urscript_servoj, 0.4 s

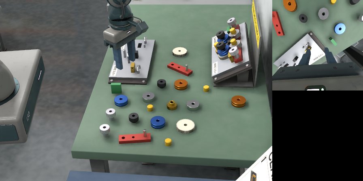R joints -31 24 -16 126 12 32 49, 441 120 76, 1 0 -100, -68 -73 0, 44. Torso joints 573. Base. Camera 502 -984 790, -3 80 -60, 100 -2 -7
servoj([-0.5427, 0.4132, -0.2735, 2.1916, 0.2040, 0.5540, 0.8637])
rq_move(152)
set_torso([0.573])
set_base([0.000, 0.000, 0.0000])

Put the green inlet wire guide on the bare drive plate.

servoj([-0.6165, 0.3765, -0.4618, 2.3044, 0.3457, 0.5207, 1.3701])
set_base([0.000, 0.000, 0.0003])
